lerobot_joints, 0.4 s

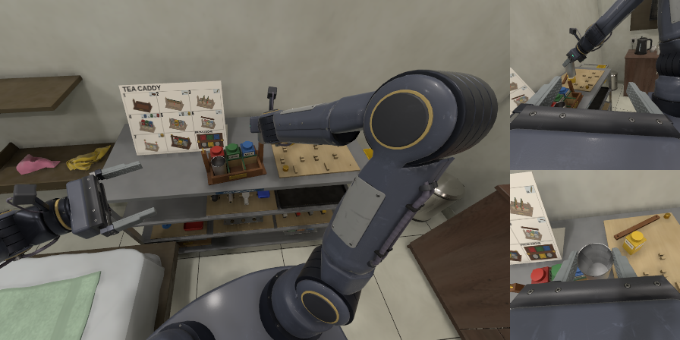R joints -27 15 -28 113 79 -24 102, 565 -292 246, 78 -27 -56, -33 -95 1, 56. L joints -2 7 -18 121 68 83 38, 364 96 329, 11 -99 -7, -98 -9 -20, 110. Torso joints 523. Base. Camera 42 -30 691, 58 -25 -77, -39 -92 0
{"right_j1.pos": -27.3, "right_j2.pos": 15.4, "right_j3.pos": -27.8, "right_j4.pos": 113.1, "right_j5.pos": 79.0, "right_j6.pos": -23.9, "right_j7.pos": 101.6, "right_grip.pos": 51, "left_j1.pos": -2.2, "left_j2.pos": 7.1, "left_j3.pos": -17.5, "left_j4.pos": 120.9, "left_j5.pos": 67.7, "left_j6.pos": 83.1, "left_j7.pos": 37.7, "left_grip.pos": 100, "t1.pos": 522.7, "forward.pos": 0.0, "left.pos": 0.0, "turn_left.pos": 0.0}

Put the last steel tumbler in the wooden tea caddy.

{"right_j1.pos": -23.7, "right_j2.pos": 25.2, "right_j3.pos": -20.9, "right_j4.pos": 116.8, "right_j5.pos": 56.4, "right_j6.pos": -28.0, "right_j7.pos": 128.4, "right_grip.pos": 39, "left_j1.pos": -2.2, "left_j2.pos": 7.1, "left_j3.pos": -17.5, "left_j4.pos": 120.9, "left_j5.pos": 67.7, "left_j6.pos": 83.0, "left_j7.pos": 37.7, "left_grip.pos": 100, "t1.pos": 522.7, "forward.pos": 0.0, "left.pos": 0.0, "turn_left.pos": 0.0}
